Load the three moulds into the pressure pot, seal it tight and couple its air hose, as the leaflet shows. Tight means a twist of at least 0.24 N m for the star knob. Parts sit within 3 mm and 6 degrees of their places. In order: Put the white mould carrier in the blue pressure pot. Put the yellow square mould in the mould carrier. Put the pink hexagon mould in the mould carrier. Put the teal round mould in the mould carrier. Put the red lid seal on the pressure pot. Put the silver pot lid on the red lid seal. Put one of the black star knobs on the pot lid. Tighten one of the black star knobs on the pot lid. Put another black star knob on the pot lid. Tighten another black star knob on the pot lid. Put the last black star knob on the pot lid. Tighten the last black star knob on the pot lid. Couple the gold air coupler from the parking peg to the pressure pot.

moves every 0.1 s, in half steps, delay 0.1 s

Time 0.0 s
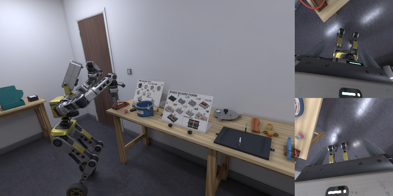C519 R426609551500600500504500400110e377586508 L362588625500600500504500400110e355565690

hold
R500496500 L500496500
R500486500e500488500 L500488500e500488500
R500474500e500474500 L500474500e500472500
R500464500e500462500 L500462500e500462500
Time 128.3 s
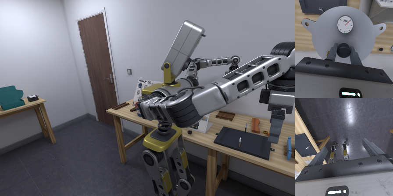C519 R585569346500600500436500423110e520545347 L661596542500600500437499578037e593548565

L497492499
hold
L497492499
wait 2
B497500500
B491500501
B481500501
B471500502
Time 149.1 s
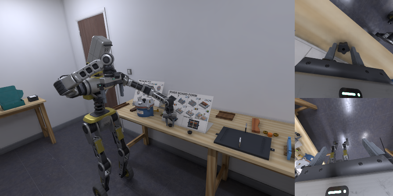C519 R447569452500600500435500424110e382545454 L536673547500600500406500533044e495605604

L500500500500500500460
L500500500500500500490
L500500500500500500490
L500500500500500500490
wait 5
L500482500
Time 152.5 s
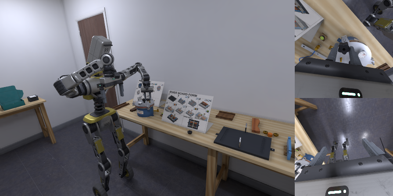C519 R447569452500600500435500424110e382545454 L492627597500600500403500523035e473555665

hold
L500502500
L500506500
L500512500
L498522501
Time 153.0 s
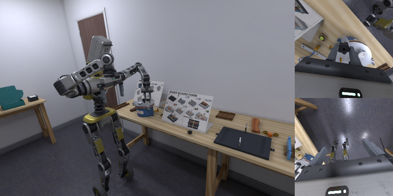C519 R447569452500600500435500424110e382545454 L492628597500600500403500523035e473555664

L497530502
L497528499
L497524499
L500518500
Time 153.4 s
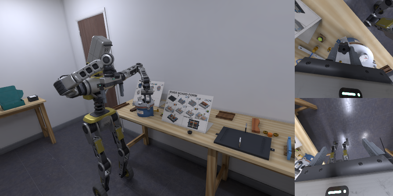C519 R447569452500600500435500424110e382545454 L492634597500600500403500523035e475557664

L500512500
L500506500
hold
L500500500
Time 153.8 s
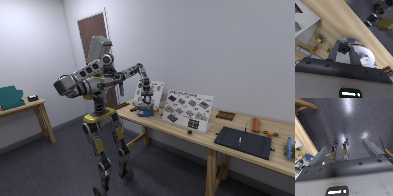C519 R447569452500600500435500424110e382545454 L492636597500600500403500523035e475557663

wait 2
L500504500
L500506500
L500506500
L500506500
L500506500
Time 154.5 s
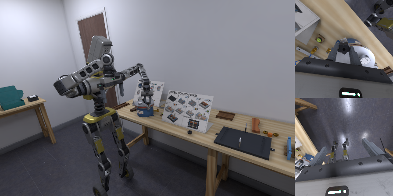C519 R447569452500600500435500424110e382545454 L492637597500600500403500523035e475558663

L500506500
hold
hold
hold
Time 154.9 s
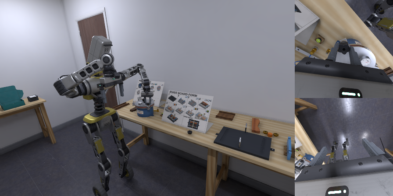C519 R447569452500600500435500424110e382545454 L492638597500600500403500523035e476558663

L500502500
L500504500
L499504498
L499504498
hold
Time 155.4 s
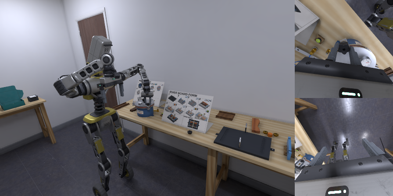C519 R447569452500600500435500424110e382545454 L492639597500600500403500523035e476559663

hold
hold
L499504498
L499506498
L499506498
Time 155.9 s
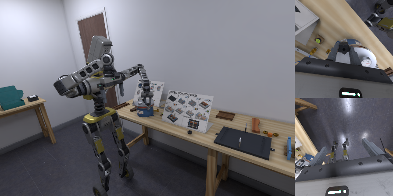C519 R447569452500600500435500424110e382545454 L492640597500600500403500523035e476559663

L499506498
L499506498
L499508498
hold
hold
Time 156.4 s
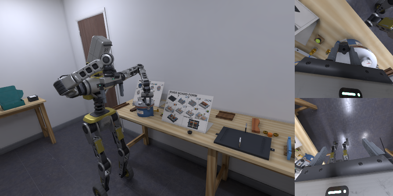C519 R447568452500600500435500424110e382545454 L492640598500600500403500523035e476559663

L499506498498518501500
L499506498498536501500
L499504498500552500500
L499504498500564500500
